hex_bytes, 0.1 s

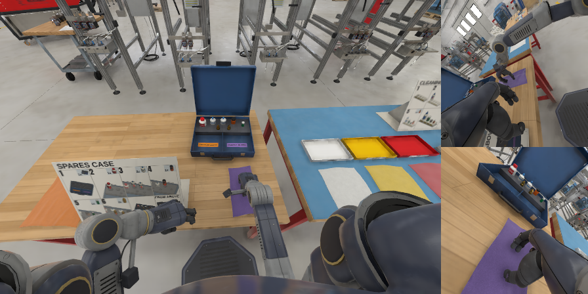R 106 673 279, 0 100 0, -5 0 100, 46, tips 15 16 124, 24 78 125, 6 77 126, -10 40 66, -21 39 59. L -127 543 99, 8 100 4, -88 9 -46, 44, tips 14 -17 124, 24 -76 125, 6 -76 125, -10 -40 66, -22 -39 60. Base. Head -8 52. Camera 690, 0 79 62, 100 0 0

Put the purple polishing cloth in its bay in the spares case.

7FD7F680F80080080084A80080080080080080080080080080080080080080080080080080080080080089E800800800800800800800800800800800800800800800800800800800800
